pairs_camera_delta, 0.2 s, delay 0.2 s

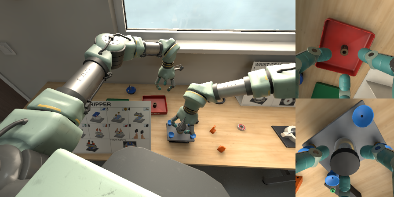R 180 144 609, 0 65 76, -39 -70 60, 51, tips 0 -33 146, 29 17 146, -30 17 146. L 103 -71 717, 0 66 76, 75 50 -44, 44, tips 0 30 147, 26 -15 147, -26 -15 147. Base. Head 21 49. Camera 1524, 0 -66 -75

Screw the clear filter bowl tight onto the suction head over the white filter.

R: position x=+0 y=+0 z=+0 rotation rx=-0.2 ry=-11.1 rz=-12.7 grip=-1 thumb thumb_x=+0 thumb_y=+1 thumb_z=+0 index index_x=+1 index_y=+0 index_z=+0 middle middle_x=+0 middle_y=-1 middle_z=+0 | L: position x=+0 y=+0 z=+0 rotation rx=+0.0 ry=+0.0 rz=+0.0 grip=+1 thumb thumb_x=+0 thumb_y=+0 thumb_z=+0 index index_x=+0 index_y=+0 index_z=+0 middle middle_x=+0 middle_y=+0 middle_z=+0 | base forward=+0 left=+0 turn_left=+0.0
